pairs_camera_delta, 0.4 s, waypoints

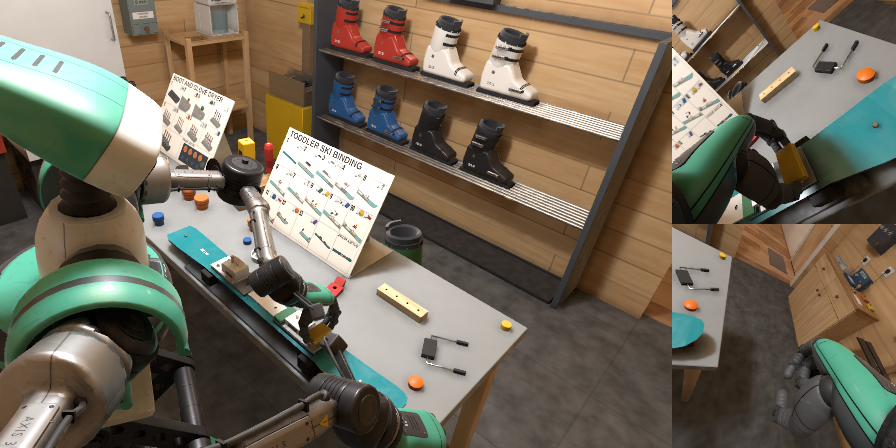R 95 329 638, -4 83 56, 96 -12 24, 7, tips 17 31 106, 18 63 107, 7 44 74, -10 40 66, -21 39 60. L -38 224 982, -5 83 55, -71 36 -60, 47, tips 15 -16 124, 23 -77 125, 6 -77 125, -10 -42 56, -22 -41 51. Base. Camera 817, 5 -83 -55

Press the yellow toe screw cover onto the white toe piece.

R: position x=+0 y=+0 z=+0 grip=-1 thumb thumb_x=+0 thumb_y=+0 thumb_z=+1 index index_x=+0 index_y=+0 index_z=+0 middle middle_x=+0 middle_y=+0 middle_z=+0 ring ring_x=+0 ring_y=+0 ring_z=+0 little little_x=+0 little_y=+0 little_z=+0 | L: position x=-2 y=+7 z=+6 rotation rx=+0.0 ry=+0.2 rz=+0.2 grip=-14 thumb thumb_x=+1 thumb_y=-21 thumb_z=-4 index index_x=-1 index_y=+11 index_z=-2 middle middle_x=+0 middle_y=+11 middle_z=-3 ring ring_x=+0 ring_y=+0 ring_z=+0 little little_x=+0 little_y=+0 little_z=+0
